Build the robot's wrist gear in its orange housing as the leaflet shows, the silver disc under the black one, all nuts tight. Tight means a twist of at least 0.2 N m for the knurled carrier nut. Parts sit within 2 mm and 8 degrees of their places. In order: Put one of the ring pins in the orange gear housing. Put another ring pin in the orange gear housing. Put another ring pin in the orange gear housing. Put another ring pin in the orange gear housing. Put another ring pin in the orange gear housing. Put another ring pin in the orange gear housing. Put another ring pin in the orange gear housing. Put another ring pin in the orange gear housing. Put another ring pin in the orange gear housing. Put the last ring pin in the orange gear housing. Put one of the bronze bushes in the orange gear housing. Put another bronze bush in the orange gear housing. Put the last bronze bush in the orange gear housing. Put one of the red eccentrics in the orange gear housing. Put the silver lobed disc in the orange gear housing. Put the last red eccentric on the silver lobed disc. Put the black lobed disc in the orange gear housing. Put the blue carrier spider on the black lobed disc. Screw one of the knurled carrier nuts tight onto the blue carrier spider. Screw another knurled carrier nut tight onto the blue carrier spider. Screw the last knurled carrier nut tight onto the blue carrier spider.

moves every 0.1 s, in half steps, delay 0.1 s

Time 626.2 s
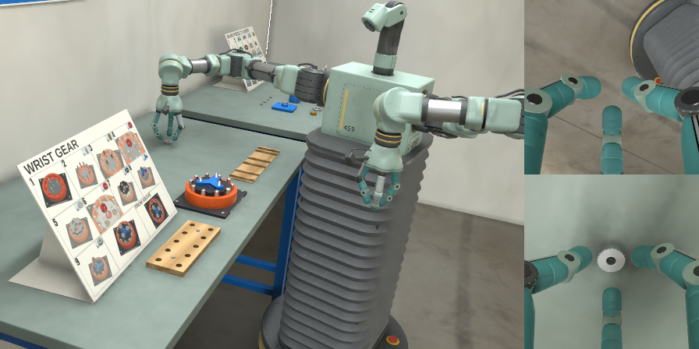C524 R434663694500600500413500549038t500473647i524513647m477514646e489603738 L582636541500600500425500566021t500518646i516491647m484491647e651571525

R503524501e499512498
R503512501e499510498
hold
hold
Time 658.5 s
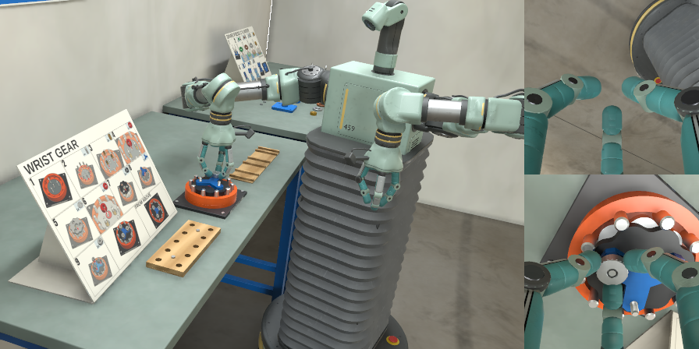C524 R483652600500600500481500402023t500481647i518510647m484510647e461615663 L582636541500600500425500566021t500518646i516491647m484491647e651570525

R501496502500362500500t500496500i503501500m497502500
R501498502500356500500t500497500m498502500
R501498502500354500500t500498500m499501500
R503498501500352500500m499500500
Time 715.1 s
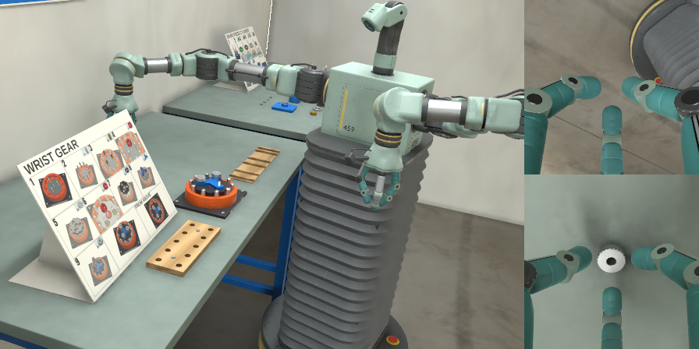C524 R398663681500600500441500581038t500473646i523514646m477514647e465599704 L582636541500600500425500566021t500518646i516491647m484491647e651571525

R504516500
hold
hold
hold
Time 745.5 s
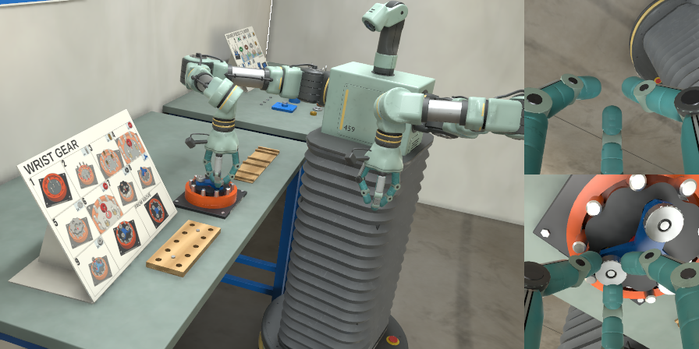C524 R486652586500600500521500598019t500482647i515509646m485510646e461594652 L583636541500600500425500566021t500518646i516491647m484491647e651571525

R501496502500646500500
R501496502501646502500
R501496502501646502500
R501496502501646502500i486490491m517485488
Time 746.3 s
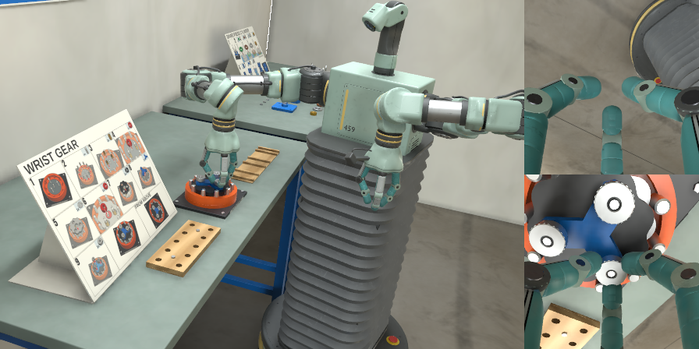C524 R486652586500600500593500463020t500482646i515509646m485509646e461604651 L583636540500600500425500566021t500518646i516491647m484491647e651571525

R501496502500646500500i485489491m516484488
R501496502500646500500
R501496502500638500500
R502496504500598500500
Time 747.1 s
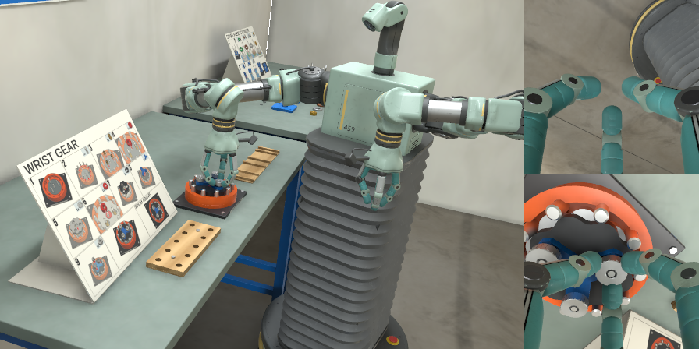C524 R486652586500600500487500401019t500482647i515509646m485509646e462613650 L583636540500600500425500566021t500518646i516491647m484491647e651571525

R502496504501496502500t500512494i489493494m513489492
R502496504501488502500t500504498i496497498m504495498
R502496504500448500500t500499500i501500500m499500500
R502496504500404500500t500498500i502501500m498501500
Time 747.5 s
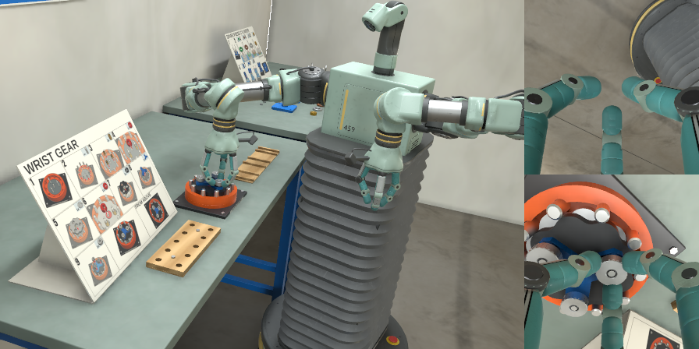C524 R486652586500600500490500400021t500481647i516509646m484510647e462612650 L583636540500600500425500566021t500518646i516491647m484491647e651571525

R501496502500370500500t500497500i503501500m498501500
R501496502500356500500t500496500i503501500m497502500
R501498502500354500500
R501498502500354500500
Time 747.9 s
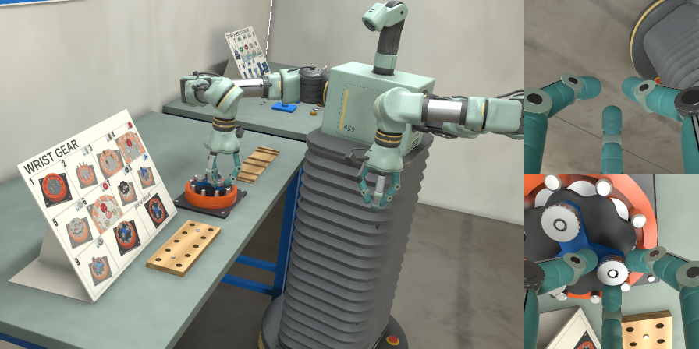C524 R486652586500600500561500420028t500477647i519511646m481511647e461607651 L583636541500600500425500566021t500518646i516491647m484491647e651571525

R503498501500354500500
R503496501500354500500i501501500
R503496501500354500500m499500500
R501496502500354500500
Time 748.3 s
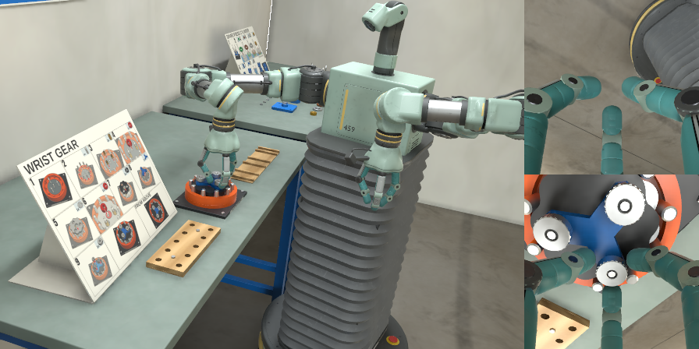C524 R486652586500600500600500495031t500476647i520512646m480512647e461602651 L583636541500600500425500566021t500518646i516491647m484491647e651571525

R501498502500354500500
R501498502500352500500
R503498501500352500500
R503496501500354500500
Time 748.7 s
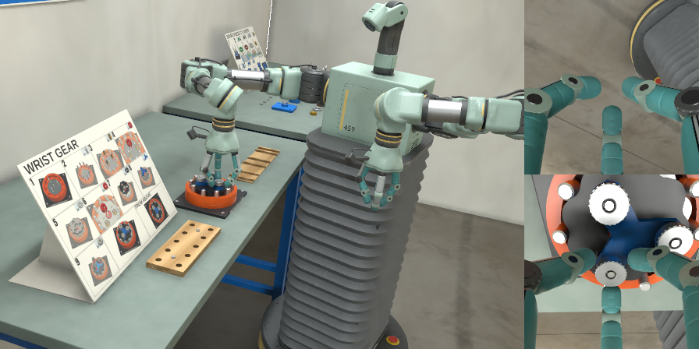C524 R486652586500600500567500574032t500476647i521512646m479512647e460597652 L583636541500600500425500566021t500518646i516491647m484491647e651571525

R503496501500354500500
R501498502500354500500
R501498502500354500500
R501498502500354500500
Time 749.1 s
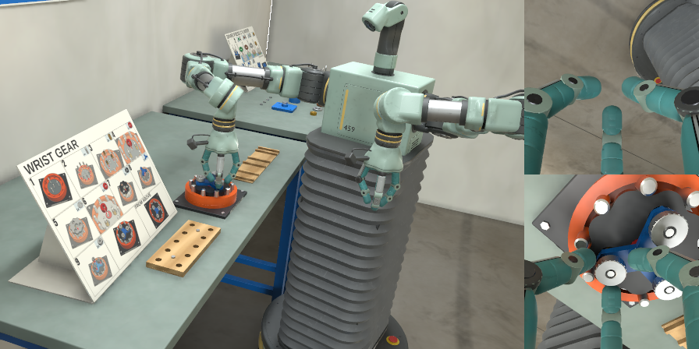C524 R486652586500600500486500599032t500476647i521512646m479512647e461592652 L583636541500600500425500566021t500518646i516491647m484491647e651571525

R502496504500354500500
R504496503500354500500
R503496501500354500500
R503498501500352500500
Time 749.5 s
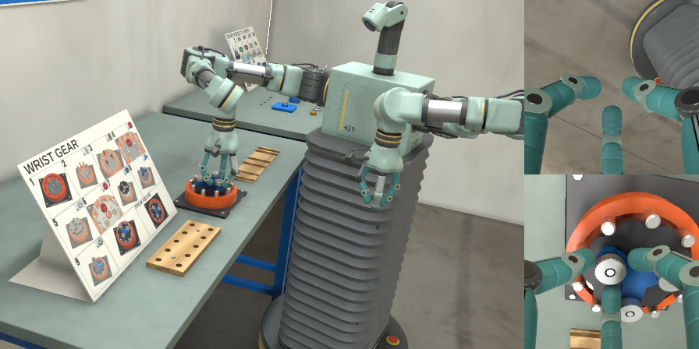C524 R486652586500600500415499553032t500476647i521512646m479512647e461588652 L583636541500600500425500566021t500518646i516491647m484491647e651571525

R501498502500352500500
R501498502500354500500
R501496502500354500500
R503496501500354500500
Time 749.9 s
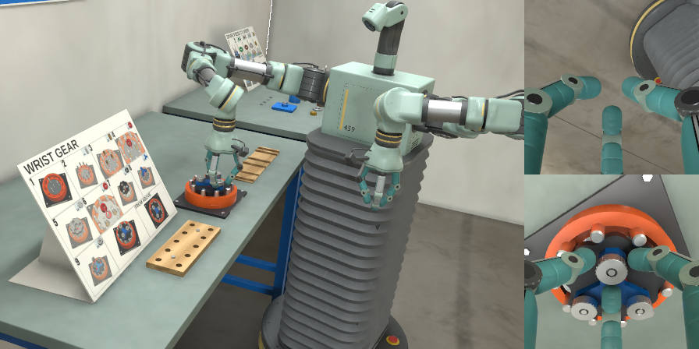C524 R486652586499600500405499469032t500476647i521512646m479512647e462584652 L583636541500600500425500566021t500518646i516491647m484491647e651571525

R503496501500354500500
R503498501500362500500
R501498502500402500500
R501498502500448500500
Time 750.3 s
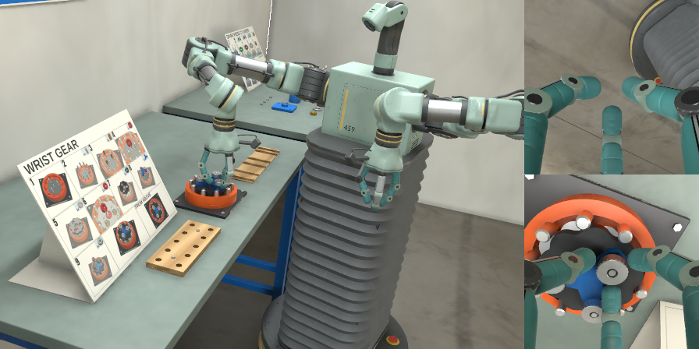C524 R486652586500600500461499408032t500476647i521512646m479512647e462581652 L583636541500600500425500566021t500518646i516491647m484491647e651571525

hold
hold
hold
R503496501500502500500t500505500i497498500m504498500
R503496501500510500500i496498500m505497500
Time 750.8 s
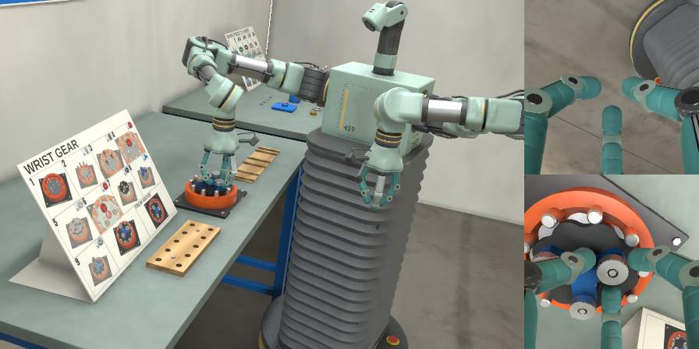C524 R486652586500600500473500404032t500476647i520512646m479512647e462580652 L583636541500600500425500566021t500518646i516491647m484491647e651571525

R503498501500548500500t500506500i496498500m505497500
R501498502500590500500t500506500i496498500m505497500
R501498502500622500500t500501499i500499500m501499499
R501498502500632500500t500510495i489493494m512493493
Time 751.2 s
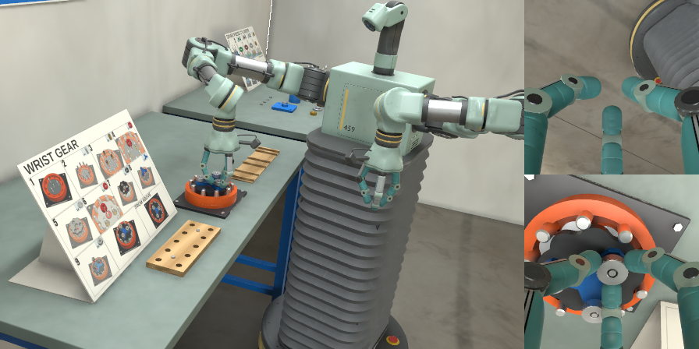C524 R486652586500600500444500417023t500482648i518510647m484510648e462581652 L583636541500600500425500566021t500518646i516491647m484491647e651571525

R501498502500634500500t500519490i477487486m522487485
R503498501500634500500t500525485i470484479m528483479
R503496501500634500500t500524486m527484481
R502496499500636500500i472484480
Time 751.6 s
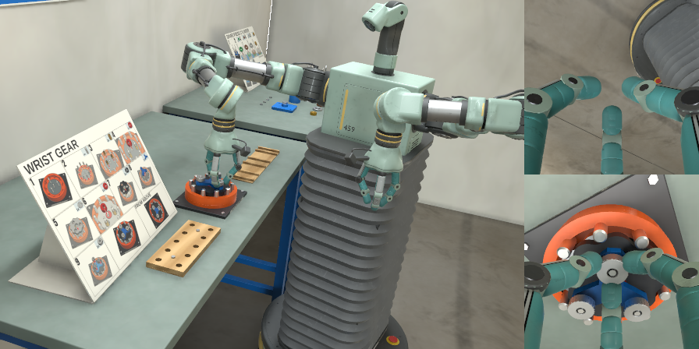C524 R486652587500600500402500482019t500483646i516510646m486508645e462584652 L583636541500600500425500566021t500518646i516491647m484491647e651571525

R500496500500636500500
R500496500501636502500i473483480
R500496500501634502500
R498496501501630502500
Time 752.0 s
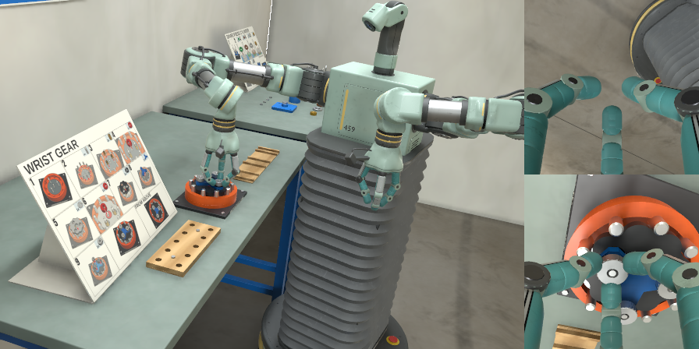C524 R486653586500600501419500559019t500483646i516510646m486508646e461588652 L583636541500600500425500566021t500518646i516491647m484491647e651571525

R498494501498608501500
R499494503498584501500
R499494503498564501500
R499496503500556500500
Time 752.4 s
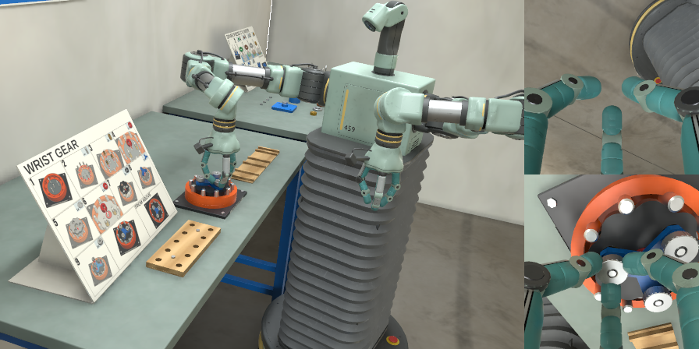C524 R486652586500600500469500595019t500483646i515510646m486508646e461591652 L583636540500600500425500566021t500518646i516491647m484491647e651571525

R499496503500554500500
R499494503500554500500i474482480m527485481
R499494503500556500500
R499494503501556502500
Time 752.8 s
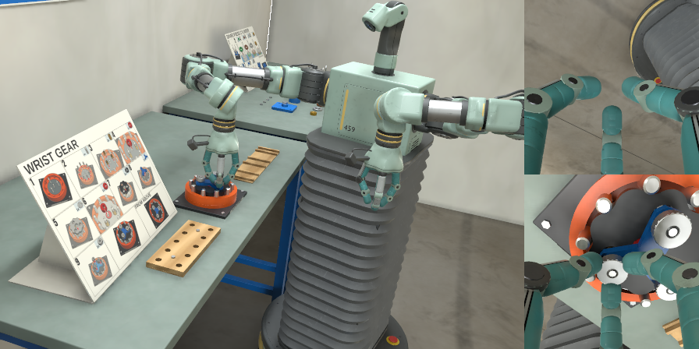C524 R486653586501600500501500600019t500483646i516510646m486508646e461593652 L583636540500600500425500566021t500518646i516491647m484491647e651571525

R499496503501556502500
R499496503501554502500
R497496504500554500500
R497494504500554500500
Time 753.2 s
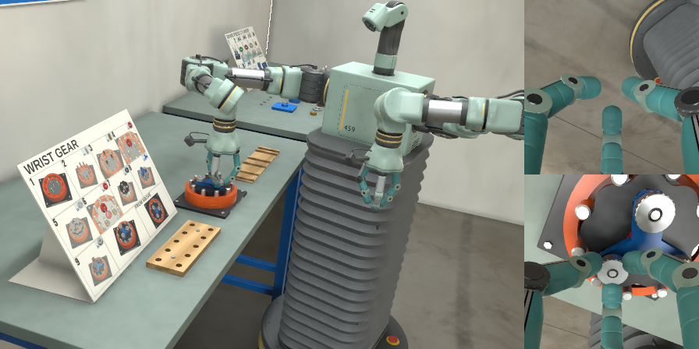C524 R486653586500600500533500594019t500483646i516509646m486509646e461594652 L583636540500600500425500566021t500518646i516491647m484491647e651571525

R498494505500554500500
R498494505500556500500
R498496505500556500500
R498496505500556500500
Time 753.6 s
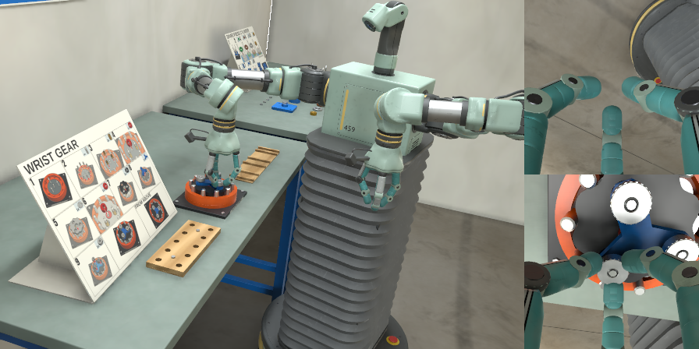C524 R486653586501600500562500579019t500483646i517508646m487510646e460596652 L583636540500600500425500566021t500518646i516491647m484491647e651571525

R500494504500554500500i471486480m524480481
R500494504501554502500
R502494504501554502500i471490482m523477481
R502494504500554500500i471492482m522475481
